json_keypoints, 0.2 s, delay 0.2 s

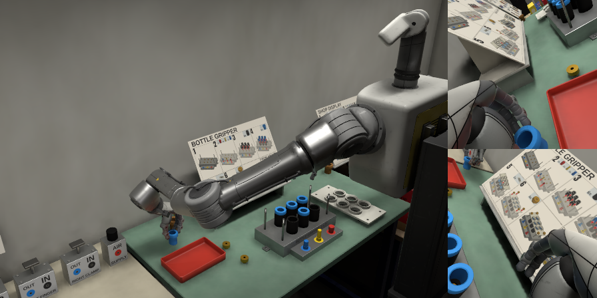R 474 -127 173, 0 -2 -100, 84 53 -1, 54, tips 13 16 134, 26 86 135, 7 86 135, -11 43 71. L 612 429 87, 0 0 -100, -29 96 0, 32, tips 14 -26 134, 26 -74 135, 6 -74 135, -11 -44 65. Base. Camera -484 1126 1016, 69 -59 -42, -66 -75 -1
{"right": {"points": [473.3, -124.4, 292.8, 442.4, -146.7, 173.1, 504.7, -107.2, 172.4], "thumb": [12.9, 16.0, 133.7], "index": [25.5, 85.8, 135.3], "middle": [7.2, 86.0, 134.9], "ring": [-10.6, 43.4, 71.0]}, "left": {"points": [611.4, 428.9, 207.3, 604.1, 453.8, 87.3, 619.1, 404.1, 87.3], "thumb": [14.5, -25.7, 134.1], "index": [25.8, -73.9, 135.0], "middle": [6.4, -73.5, 134.7], "ring": [-11.0, -43.5, 64.8]}, "base": [0.0, 0.0, 0.000]}

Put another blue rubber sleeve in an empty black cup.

{"right": {"points": [536.5, -207.3, 284.6, 506.4, -229.1, 164.7, 568.3, -189.1, 164.5], "thumb": [12.6, 16.2, 133.7], "index": [25.5, 86.0, 135.3], "middle": [7.2, 85.9, 134.9], "ring": [-10.5, 43.5, 70.9]}, "left": {"points": [543.0, 367.7, 253.9, 542.3, 385.6, 133.9, 543.8, 349.4, 134.0], "thumb": [14.5, -31.8, 133.2], "index": [25.1, -70.4, 135.3], "middle": [6.4, -71.6, 134.8], "ring": [-11.0, -44.5, 63.6]}, "base": [0.2, 0.0, 0.000]}
